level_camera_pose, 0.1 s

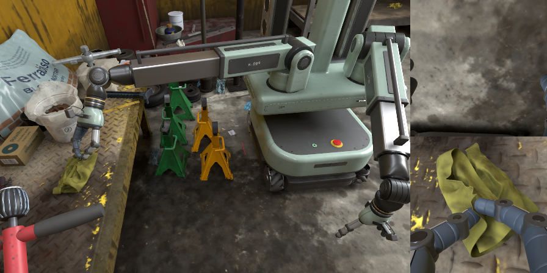R -398 539 515, -21 67 -71, -89 17 42, 13, tips 0 -7 144, 12 4 143, -12 42 146. L 499 828 389, 0 100 0, -100 0 -8, 126, tips 0 75 145, 12 -74 147, -12 -74 147. Camera 1024, -3 68 73, 100 4 0
R401635379479567429411517542013t500500500i500500500m500500500 L625707347500600500400500492126t500500500i500500500m500500500

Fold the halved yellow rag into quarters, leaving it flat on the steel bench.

R401635379479567428409513539000t500503499i500496498
